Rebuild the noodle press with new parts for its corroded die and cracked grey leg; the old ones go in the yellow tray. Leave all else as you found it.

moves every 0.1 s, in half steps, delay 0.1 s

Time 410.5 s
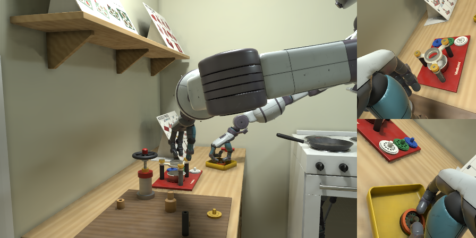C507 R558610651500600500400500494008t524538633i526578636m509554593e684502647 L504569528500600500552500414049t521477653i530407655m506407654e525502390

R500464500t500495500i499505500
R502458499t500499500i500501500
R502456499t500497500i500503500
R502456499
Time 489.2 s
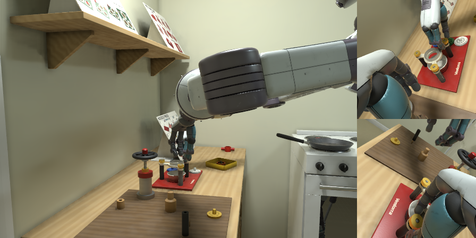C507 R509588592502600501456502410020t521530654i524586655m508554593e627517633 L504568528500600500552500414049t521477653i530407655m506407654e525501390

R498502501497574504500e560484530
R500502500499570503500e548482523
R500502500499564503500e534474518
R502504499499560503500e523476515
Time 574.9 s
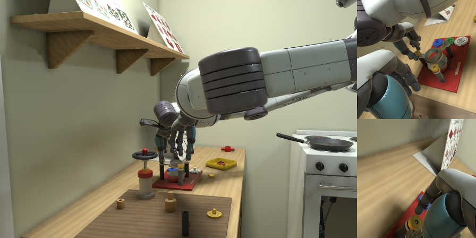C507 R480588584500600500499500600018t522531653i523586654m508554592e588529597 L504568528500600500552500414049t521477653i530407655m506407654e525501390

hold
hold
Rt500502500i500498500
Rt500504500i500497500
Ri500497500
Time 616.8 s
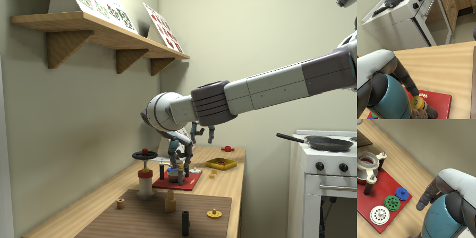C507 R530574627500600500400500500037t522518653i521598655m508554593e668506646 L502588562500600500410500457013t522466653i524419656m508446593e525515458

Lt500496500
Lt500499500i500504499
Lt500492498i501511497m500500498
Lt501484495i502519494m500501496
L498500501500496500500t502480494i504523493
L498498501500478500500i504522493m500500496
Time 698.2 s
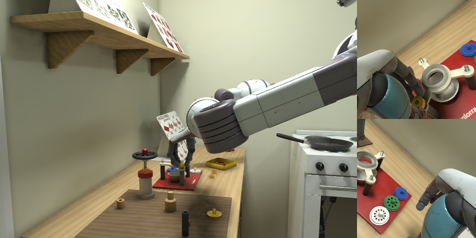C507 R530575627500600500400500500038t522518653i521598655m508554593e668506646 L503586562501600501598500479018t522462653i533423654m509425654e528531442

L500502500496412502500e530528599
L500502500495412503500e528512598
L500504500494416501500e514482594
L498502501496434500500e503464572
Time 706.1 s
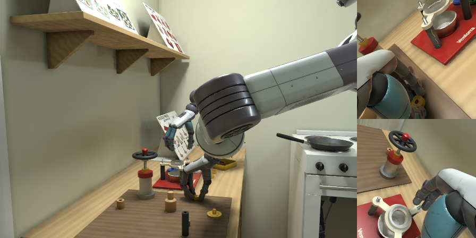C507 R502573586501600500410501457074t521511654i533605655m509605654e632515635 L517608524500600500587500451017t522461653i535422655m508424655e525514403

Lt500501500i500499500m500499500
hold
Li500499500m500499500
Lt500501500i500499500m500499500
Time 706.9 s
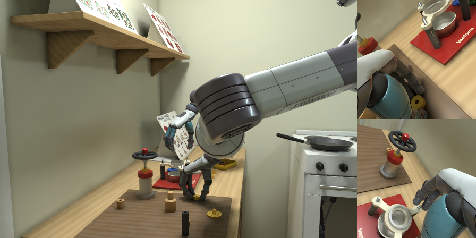C507 R502573586501600500410501457074t521511654i533605655m509605654e632515635 L517608524500600500587500451031t522468653i534416655m508416655e525514403

hold
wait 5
L497502499
hold
hold
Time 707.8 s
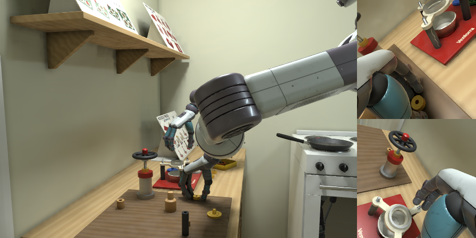C507 R502573586501600500410501457074t521511654i533605655m509605654e632515635 L517609524500600500587500451036t522470653i534413655m509414655e525514403

hold
R497504495 L500486500
R495508489 L500472500
R491512482 L498458501
R487514480500498500500t500501500i500499500m500499500 L499450503500502500500t500501501e494470496
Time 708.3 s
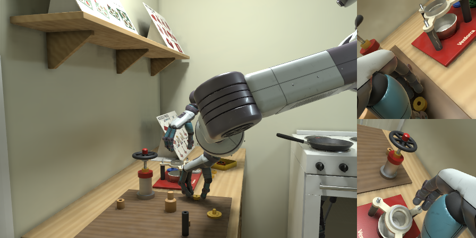C507 R501574585501600500410501457074t521511654i533605655m509605654e630516634 L517605524500600500587500451036t522470653i534413655m509414655e524512402

R485516476t500503500m500498500 L495444507500512500500e493458495
R486516478t500501500m500499500 L493444513500522500500t500501500i500499500m500499500e491454491
R491518482t500502500i500499500m500499500 L490446516500530500500e493454490
R493522486t500499500m500501500 L489450517500532500500e494456492
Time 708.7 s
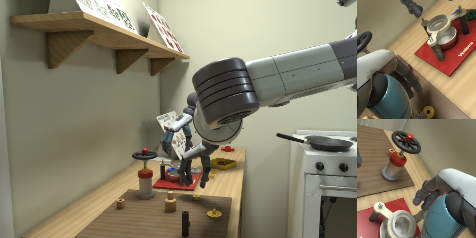C507 R499578580501600500410501456071t522512654i533605655m509604654e627518632 L516593526500600500581500442038t522471653i534413655m509413655e523503400

R495518494 L488452515500528500500t500501500m500499500e496456493
R499522498t500499500i500501500m501500500 L492464511500524500500
R501516502i501500500m500499500 L495474507500518500500
R500512500 L496480506501512497500
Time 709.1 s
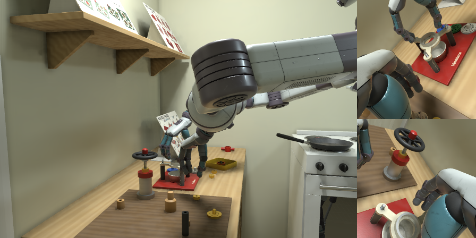C507 R498582579501600500410501456072t521512654i533604655m509604654e626519631 L514585529499600500569500428039t522472653i534412655m509412655e522497399

R500506500i500499500
hold
L500500500500500500500
hold
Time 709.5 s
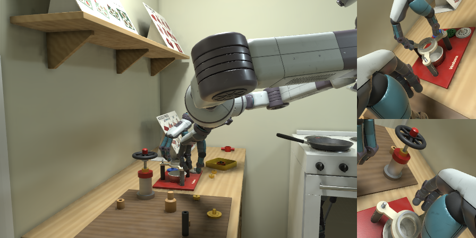C507 R498583579501600500410501456071t521512654i534604655m509604655e626520631 L513582530500600500565500424039t522472653i534412655m509412655e522494399

hold
hold
hold
R500504500
R500508500t500501500
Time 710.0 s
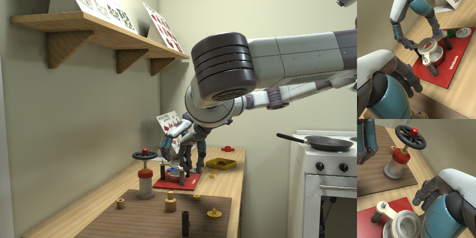C507 R498583579501600500410501456071t521512654i534604655m509604655e626520631 L513582530500600500565500424039t522472653i534412655m509412655e522494399

R499512498
R499512498
R501512497
R502510499
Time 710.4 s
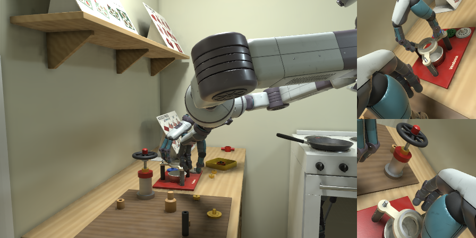C507 R498586579501600500410501456071t522513654i534604655m509604655e626521630 L513582530500600500565500424039t522472653i534412655m509412655e522494399

R500510500
R500510500
R500508500
R500506500501498502500
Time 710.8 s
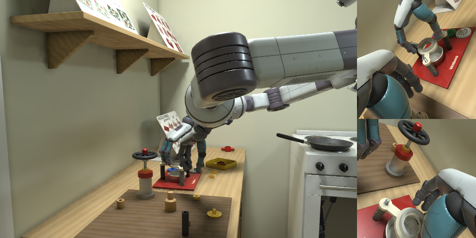C507 R498588579501600500410501456071t522513654i534604655m509604655e626522630 L513582530500600500565500424039t522472653i534412655m509412655e522494399

hold
R502502499500500500500
hold
R500500500
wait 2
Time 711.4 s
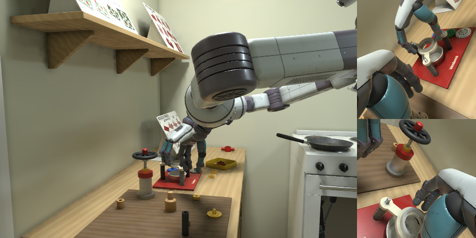C507 R498588579500600500410500456071t522513654i534604655m509604655e626522630 L513582530500600500565500424039t522472653i534412655m509412655e522494399

hold
Rt500501500i500499500m500498500
Rt500504500i500495500m500495500
Rm500495500
Rt500504500i500495500m500495500
Rt500504500i500495500m500495500
Rt500504500i500495500m500495500
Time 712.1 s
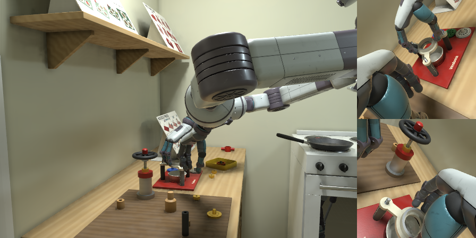C507 R498588579500600500410500456061t522517654i534598655m509598655e626522630 L513582530500600500565500424039t522472653i534412655m509412655e522494399

Rt500504500i500495500m501500500
Rt500499500i500494500m500501500
Rt499500500i500499500m500499500
Rt500507499i500497499m500496499
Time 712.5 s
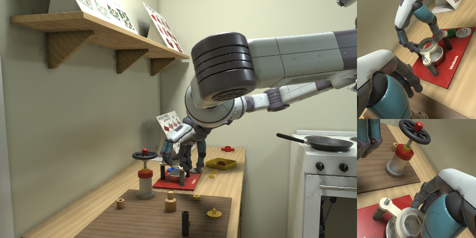C507 R498588579500600500410500456057t522518654i534593655m509597655e626522630 L513582530500600500565500424039t522472653i534412655m509412655e522494399

Rt501514498i499495499m500493498
Rt501518498i499492499m500491498
hold
Rt500517498i499491499m500489498
Rt500517497
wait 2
R501498502
R501496502
R500492500
R502490499
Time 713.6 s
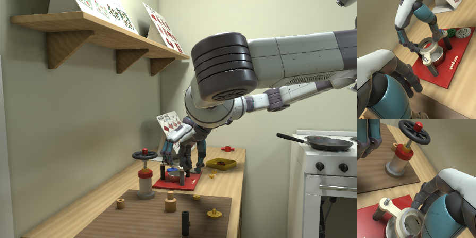C507 R498588579500600500410500456054t522520653i534592655m509596655e626522630 L513582530500600500565500424039t522472653i534412655m509412655e522494399

R502488499 L500500500
R503488501
R501486502
R501486502
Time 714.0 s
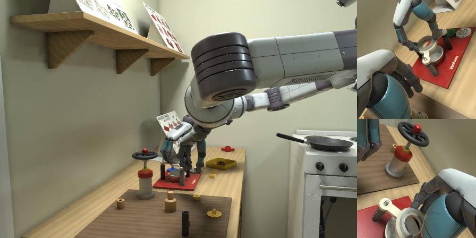C507 R498586579500600500410500456054t522520653i534593655m509596655e627522631 L513582530500600500565500424039t522472653i534412655m509412655e522494399

R501486502
R501486502
R501486502
R501488502
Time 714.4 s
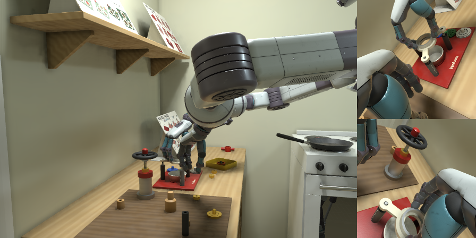C507 R498584579500600500410500456054t522520653i534593655m509596655e627521631 L513582530500600500565500424039t522472653i534412655m509412655e522494399

R501490502
R501492502
R500492500
hold
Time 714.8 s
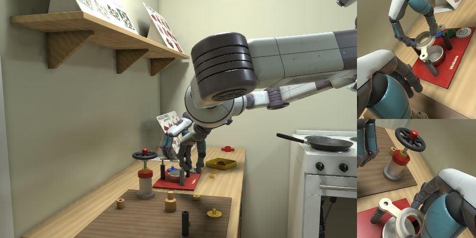C507 R498582579500600500410500456054t522520653i534592655m509596655e627520631 L513582530500600500565500424039t522472653i534412655m509412655e522494399

hold
R500500500
hold
hold
R500480500e498486505 L498498505
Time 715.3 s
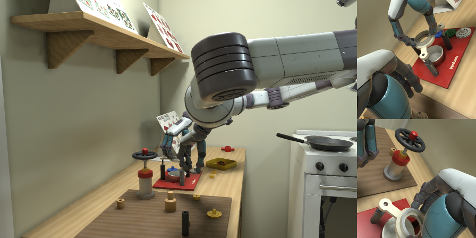C507 R498581579500600500410500456054t521520653i534592655m509596655e627520631 L513582530500600500565500424039t522472653i534412655m509412655e522494399

R503460501e500478509 L497498511500502500500
R505444511e508472512 L495496516500504500500
R513444525 L492496520500504500500
R521458545500502500500 L494496523500504500500
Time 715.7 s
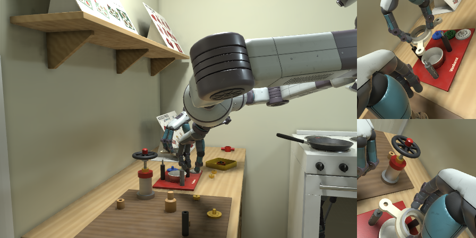C507 R499571581500600501410500456054t521520653i534592655m509596655e628514634 L512582533500600500564500423039t522472653i534412655m509412655e521493401

R529482566500504500500 L496498522
R529490579498506501500 L494498523500504500500
R531488583498506501500 L491496522t500499500m500501500
R533488582499504498500e547480521 L493498522500504500500
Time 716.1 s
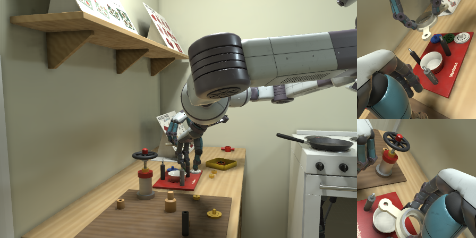C507 R505568595499600500409499459054t521520653i534592655m509596655e635513637 L511581537500600500562500421039t522472653i534412655m509412655e520493405

R534488579501504497500e544480520 L496498522
R531488578500506500500e542484517 L495498521501504502500e495494521
R529492579500506500500e541488515 L492500520
R530490581500504500500e539488511 L491496522500504500500
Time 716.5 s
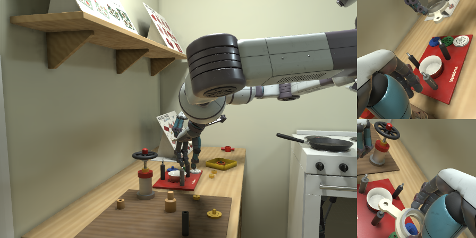C507 R511566612500600500407500462053t521520653i534592655m509596655e645510641 L509581542500600500560500420038t522471653i534412655m509413655e519493409

R534494579500504500500e539488511 L496500522i500501500
R535496577500506500500 L494498523500502500500
R536498574502506499500t502516498m499489497 L498502521500504500500
R536496576502506499500 L495500521
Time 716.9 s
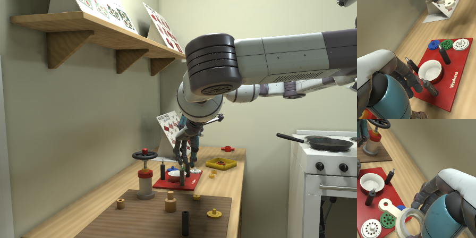C507 R519565628500600500406500466053t521520653i534592655m509596655e654507644 L508581547500600500558499419038t522471653i534413655m509413655e519492414

R536496576500506500500 L493498522501504502500
R536498578499506498500 L494500523
R536500578499506498500e528488506 L494500523500504500500
R534500579500506500500e528488506 L493500522
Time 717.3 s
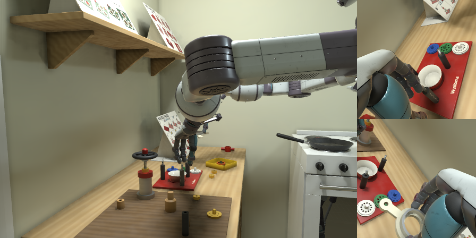C507 R527565647500600500405500470054t522520653i533592655m508596655e663505646 L507581552500600500555500417038t522471653i534413655m509413655e518492419

R534500579502506499500e525492505 L493500522502504499500
R536502578502506499500e521494502 L494500523e498496521
R533500578500506500500e519494502 L494498523500502500500
R533496578500506500500e516492501 L491496522501504502500
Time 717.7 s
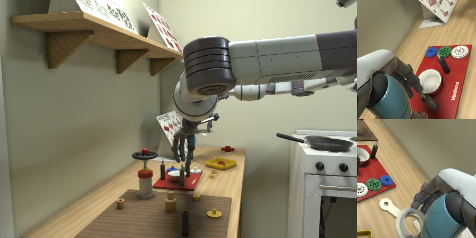C507 R534565664500600500403500474054t522520653i533592655m508596655e667504646 L505580557500600500554500416037t522471653i534413655m509413655e518491424

R536500578502506499500 L493504522500504500500i500501500m500501500
R536498578502506499500 L493502522500502500500t500499500
R536498576500506500500 L493502517500502500500
R533498569500506500500 L497508511
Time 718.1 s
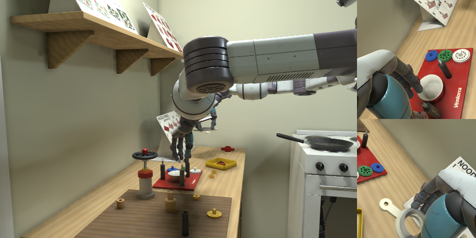C507 R542565680500600500402500478053t522520653i533592655m508596655e670503647 L504581561500600500552500414036t522470653i534414655m509414655e517491428

R528498560 L498512505
R519498542502504499500 L500510500
R512498528 L499508498
R506498512
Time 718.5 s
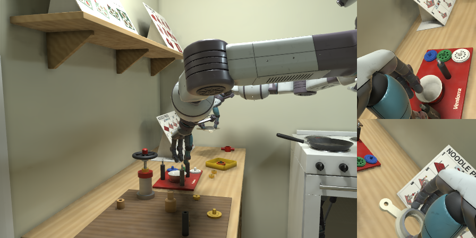C507 R546565690500600500402500481053t522520653i533592655m508596655e670504647 L503583562500600500551500414036t522470653i534414655m509414655e518493429

R502498504
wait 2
L500502500
L500506500
L501510502
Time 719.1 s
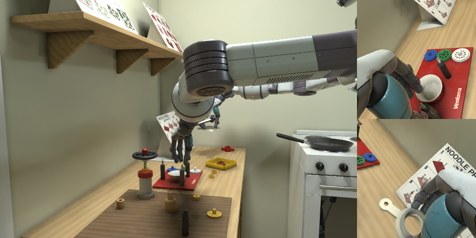C507 R547565691500600500402500481053t522520653i533592655m508596655e670503647 L503584562500600500552500414036t522470653i534414655m509414655e518493429

L501512502
L500512500
L499512498
L502512499
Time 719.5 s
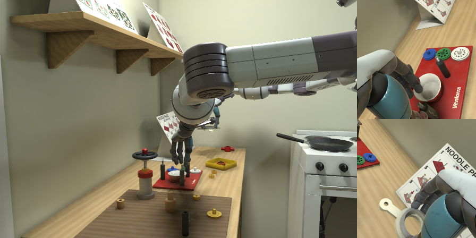C507 R547565691500600500402501481053t522520653i533592655m508596655e670503647 L503586562500600500551500414036t522470653i534414655m509414655e518495430

L502512499
L500512500
L500512500
L500512500
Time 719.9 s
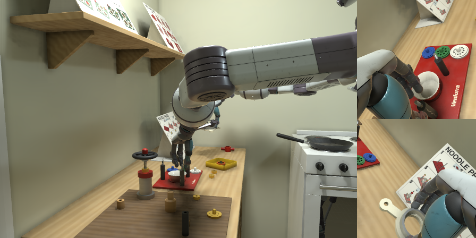C507 R547565691500600500402501481053t522520653i533592655m508596655e670503647 L503589562500600500552500414036t522470653i534414655m509414655e518497430

L500512500
Rt500517498 L500512500
L500512500m500501500e500500504
L502512499t500499500
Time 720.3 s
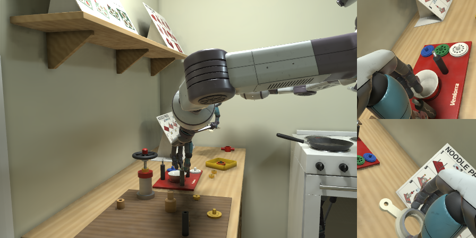C507 R547565691500600500402501481053t522520653i533592655m508596655e670503647 L503591562500600500551500414036t522470653i534414655m509414655e518498430

L502510499
L502512499
L500512500
L500510500
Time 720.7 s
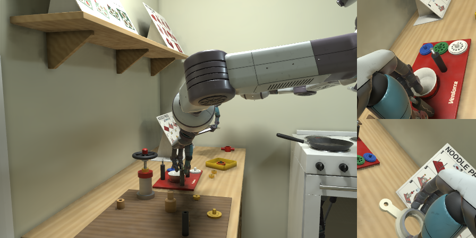C507 R547565691500600500402501481053t521520653i533592655m508596655e670503647 L504594562500600500552500414035t522470653i534414655m509415655e518499431

L498508501
L498504501
L500502500
hold
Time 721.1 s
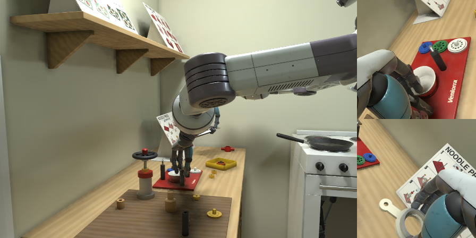C507 R547565691500600500402501481053t521520653i533592655m508596655e670503647 L503595562500600500552500414035t522469653i534414655m509415655e518500431

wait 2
Lt499499500i500502500m500502500
Lt499495500i500505500m500506500
Li500505500
Lt500495500i500506500m500506500
Lt500496500i500506500m500506500
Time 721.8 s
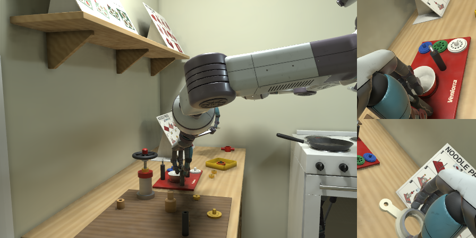C507 R547565691500600500402501481053t521520653i533592655m508596655e670503647 L503596562500600500552500414024t521465653i534420655m509421655e518501431

Lt500496500i500506500m500506500
Lt500496500i500506500m500506500
Lt500496500i500506500m500506500
Lt500501500i500506500m500501500
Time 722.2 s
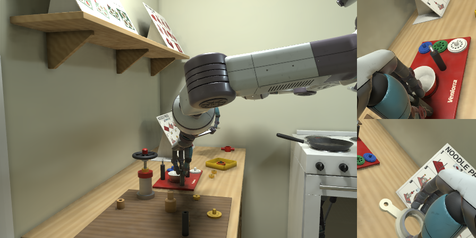C507 R547565691500600500402501481053t521520653i533592655m508596655e670503647 L503595562500600500552500414014t521461654i534427655m509427655e518501431

Lt500498500i499502500m500502499
Lt501492498i499503499m500504498
Lt501487497i499504498m499506497
hold
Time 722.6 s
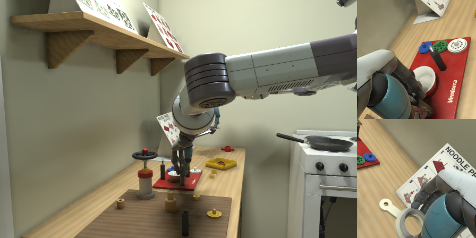C507 R547565691500600500402501481053t521520653i533592655m508596655e670503647 L503596562500600500552500414011t522460653i534429655m509428655e518501431

Li499506498m499507497
Lt500490497
hold
hold
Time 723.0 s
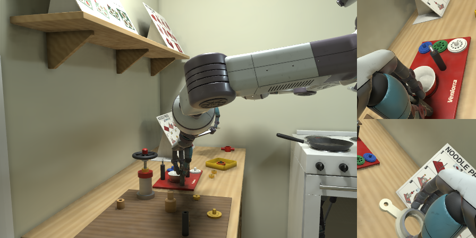C507 R547565691500600500402501481053t521520653i533592655m508596655e670503647 L503596562500600500552500414010t522459653i534429655m508429654e518501431

L500498500t499489497m500506498
L500492500
L500488500t499488497
L500486500m500507497
L500488500i498506498
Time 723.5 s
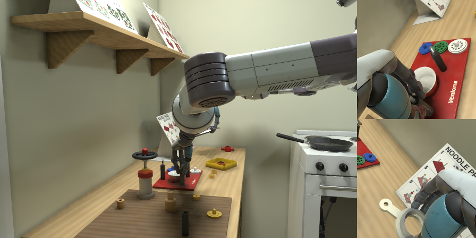C507 R547565691500600500402500481053t521520653i533592655m508596655e670503647 L503594562500600500551500414010t522459653i534429655m509429655e518500431

L500488500t499487496
L500490500
L500488500i499507498
L502488499
